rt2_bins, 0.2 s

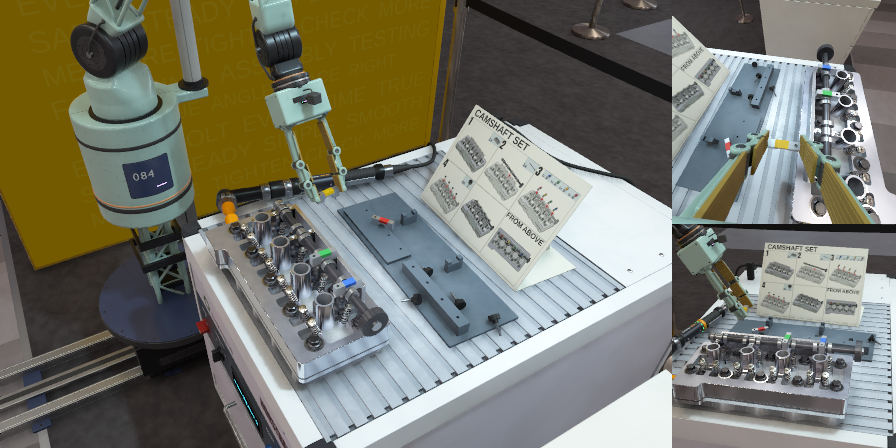R 592 317 205, 52 6 -85, 4 -100 -5, 59. Camera 1572 -217 995, -67 39 -63, 50 87 0

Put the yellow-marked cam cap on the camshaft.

0 147 95 127 125 130 126 184
